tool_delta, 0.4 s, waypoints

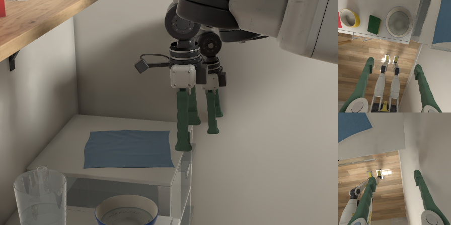R 146 671 1579, 13 99 -2, 17 0 98, 117. L 46 500 1114, 6 100 -1, 18 0 98, 124. Camera 1582, 0 38 93, 100 -1 0

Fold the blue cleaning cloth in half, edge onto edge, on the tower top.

R587488479501513496433 L500500501500500500500
